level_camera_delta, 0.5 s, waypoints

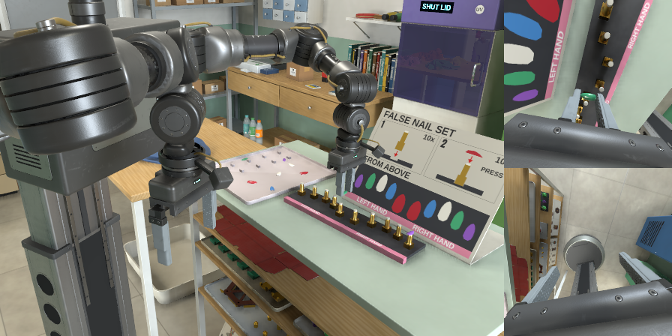R -106 392 612, 0 100 0, -49 0 -87, 110. L 254 554 1107, 0 100 0, -75 0 -66, 28. Base. Camera 1489, 0 40 92, 100 1 0

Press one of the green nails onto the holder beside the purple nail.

R500500499 L593501389499503500495 B501500500
